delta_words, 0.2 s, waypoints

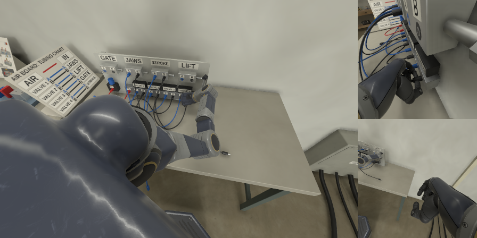R 571 245 -214, -28 89 35, 30 -26 92, 10, tips 17 29 106, 18 64 108, 6 44 74, -10 40 66, -21 39 59. L 56 618 672, 8 88 47, 98 0 -17, 1, tips 17 -35 105, 19 -58 107, 7 -45 63, -10 -43 56, -22 -42 51. Base. Head 50 50. Camera 1516, 0 76 64, 100 0 0

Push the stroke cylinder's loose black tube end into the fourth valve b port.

R right 1 close 1t500501499i500500500m500500500r500500500l500501499 L right 1 up 2 away 8 tipaway 1 close 1t503481488i504519487m500500500r500500500l500500500 B500500500 E499500
